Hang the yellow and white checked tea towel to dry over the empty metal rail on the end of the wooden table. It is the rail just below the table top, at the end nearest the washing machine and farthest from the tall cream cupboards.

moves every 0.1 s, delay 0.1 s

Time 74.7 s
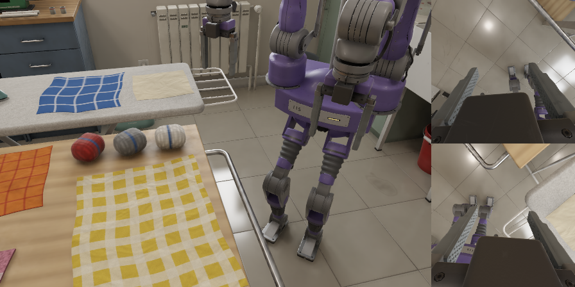C536 R505599479500600500415500553080e570522559 L565601395500600500415500553080e623533481

hold
R500501500 L500501500
Re500494499 Le500493500
R500501500e499488498 L500501500e500486500
R500501500e498483497 L500502500e499480499
Re498482496 L500503500e499478498
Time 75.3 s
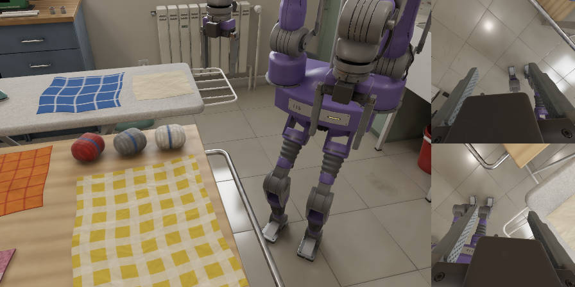C536 R505599479500600500415500553080e569519559 L565601396500600500415500553080e623531481

Re497480495 Le498477497
Re496481495 Le497477496
R500500500e496483495 L500500500e497480496
Re497488496 Le497485496
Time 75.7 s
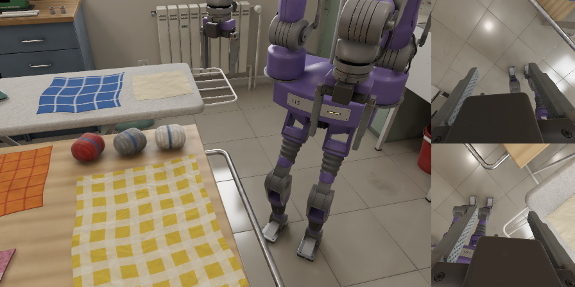C536 R505599479500600500415500553080e568511557 L565601396500600500415500553080e623521480

R500500500 L500500500
hold
hold
hold
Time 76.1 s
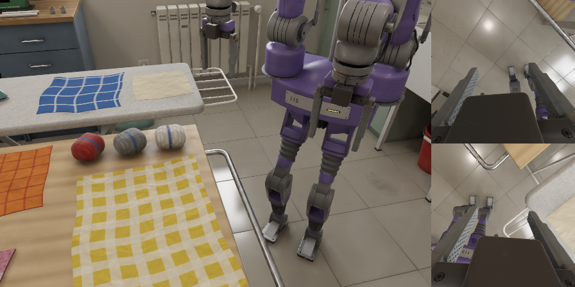C536 R505600479500600500415500553080e568508556 L565602395500600500415500553080e622517479

hold
hold
R495504491499495500500 L490503492495497501500
R491507484498490500497 L480507485490493503497
